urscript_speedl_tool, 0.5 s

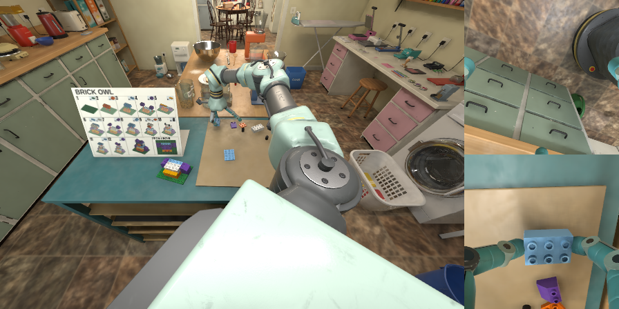R -70 527 671, 0 100 0, 55 0 84, 102, tips 0 -26 144, 29 24 149, -98 57 126. L -521 341 -226, 0 100 0, 59 0 81, 142, tips 0 82 147, 71 -41 147, -71 -41 147. Base. Head -54 50. Camera 1436, 0 77 64, 100 0 0

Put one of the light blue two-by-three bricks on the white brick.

speedl(in_tool([0.000, 0.000, -0.024, 0.00, 0.00, 0.00]), a=5) # right
rq_move(99) # right
set_thumb([0.000, 0.000, 0.000]) # right
set_index([0.000, 0.000, 0.000]) # right
set_middle([0.000, 0.000, 0.000]) # right
speedl(in_tool([0.000, 0.000, 0.000, 0.00, 0.00, 0.00]), a=5) # left
rq_move(0) # left
set_thumb([0.000, 0.000, 0.000]) # left
set_index([0.000, 0.000, 0.000]) # left
set_middle([0.000, 0.000, 0.000]) # left
set_base([0.000, 0.000, 0.000])
set_head([0.00, 0.00])
